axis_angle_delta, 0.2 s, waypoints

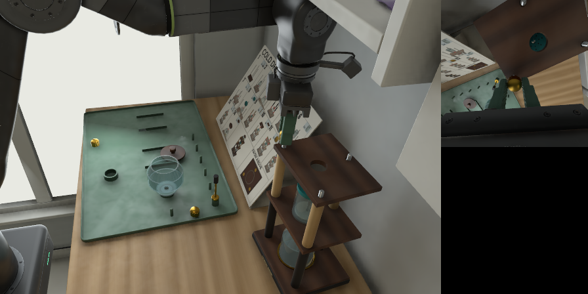R 672 15 325, 0 0 -100, -28 -96 -1, 25. Base. Camera 416 -498 734, 19 76 -62, 97 -22 3

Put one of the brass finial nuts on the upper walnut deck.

position: 0.2 0.0 0.0; rotation: -0.74 -0.62 -0.25 0.1; gripper: 0.1
base: 0.0 0.0 0.0
